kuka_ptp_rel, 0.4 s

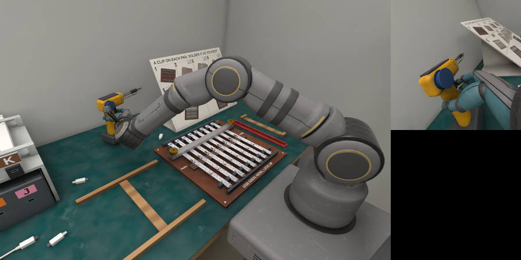R joints -21 59 11 74 60 -54 35, 704 200 96, 90 35 -26, 36 -93 0, 34, tips 17 19 106, 20 72 107, 2 60 105. Torso joints 478. Base. Camera 22 441 450, 61 -59 -52, -69 -73 2

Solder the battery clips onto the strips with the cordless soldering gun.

PTP_REL {A1 0.56, A2 -3.86, A3 0.68, A4 1.17, A5 2.08, A6 0.94, A7 -3.19}
GRIP(19.2)
